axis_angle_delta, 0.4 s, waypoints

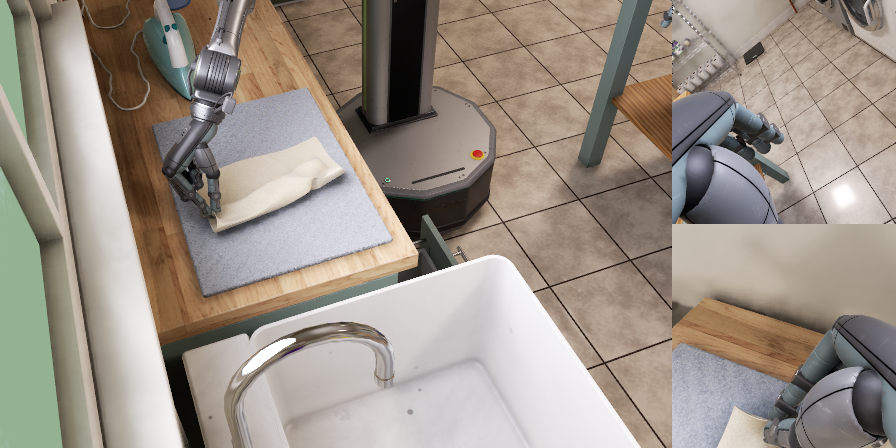R 740 -775 908, 46 15 -88, 8 -99 -12, 0, tips 18 43 149, 20 60 149, 8 53 75, -12 51 66, -26 50 61. L 729 265 1006, 0 0 -100, -100 0 0, 114, tips 18 13 147, 25 -124 148, 5 -124 149, -15 -125 145, -33 -123 122. Camera 1721 -848 1879, -64 21 -73, 34 94 -3

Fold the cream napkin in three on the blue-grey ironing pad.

right position: 1.0 -0.3 -0.3; rotation: -0.59 -0.76 0.26 2.0; thumb: 0.1 1.5 -0.5; index: 0.2 -1.1 -0.4; middle: 0.0 0.0 0.1; ring: 0.0 -0.1 0.0; little: 0.1 -0.1 0.1
left position: 0.0 0.0 0.0; rotation: -0.61 -0.79 0.05 0.1
